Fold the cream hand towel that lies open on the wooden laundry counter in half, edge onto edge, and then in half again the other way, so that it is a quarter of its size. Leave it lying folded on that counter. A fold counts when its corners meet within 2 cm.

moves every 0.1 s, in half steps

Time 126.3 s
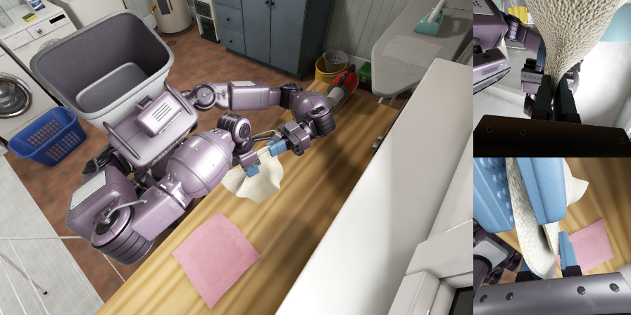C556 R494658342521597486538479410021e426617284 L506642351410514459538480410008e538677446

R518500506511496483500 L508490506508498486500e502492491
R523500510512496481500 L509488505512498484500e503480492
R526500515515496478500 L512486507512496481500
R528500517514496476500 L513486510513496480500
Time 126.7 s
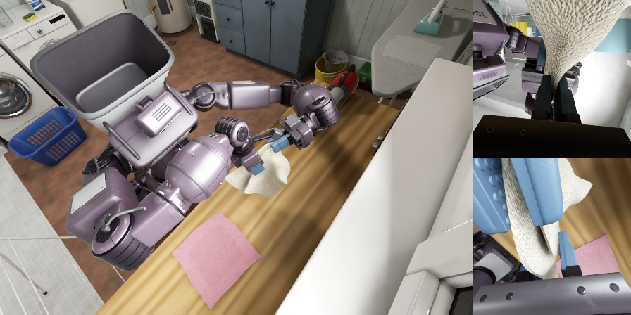C556 R499658345536593497538483409021e426620281 L509639352414530458538482409008e539672445

R532498518515494474500 L514486508515496478500
R536498518518494471521 L514484508516496477500
R535496520519496469500 L515482510516496477500
R537494521519496469500 L514482511517496475500
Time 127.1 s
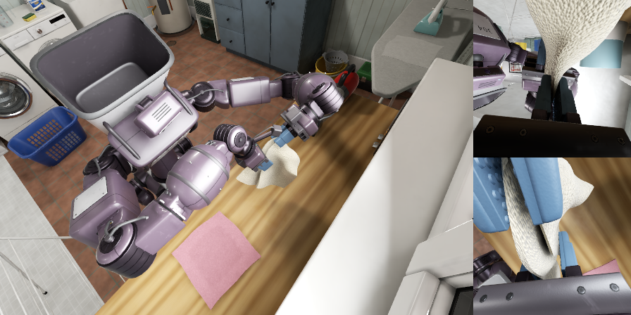C556 R506657349554583510538486408026e425626278 L512636354422549460538486409008e540663445

R538492522519496469500e503524492 L514482511517496475500
R540490524518496471500e505524494 L515484510517496475500
R537488524518496471500e508526496 L514484508517498475500
R535488523518496471500 L514484508517498475500
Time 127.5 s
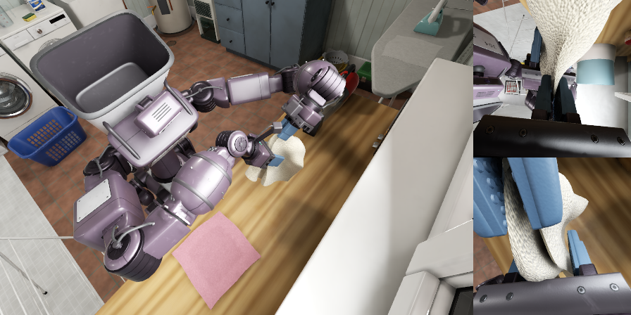C556 R515655354571567522538491408042e427631277 L515632357435567466538490408008e540653442

R534486522518496471500 L514486508516498477500
R532486520515498474500 L513486510515500478500
R531486519514498476500 L511488509513500480500
R528484517513498477500 L511488506512498481500
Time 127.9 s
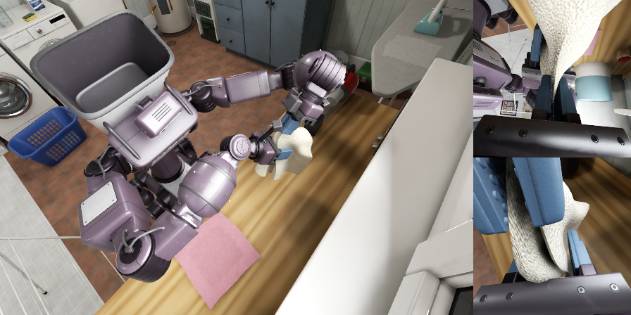C556 R522652359582548531539494408042e430638277 L518629359448581473538494408008e539647439

R521488512511500483500 L509490505511498486500e496472492
R517490511508500486500 L506492505509500489500e496474499
R509494507506500492500 Le497484500
hold
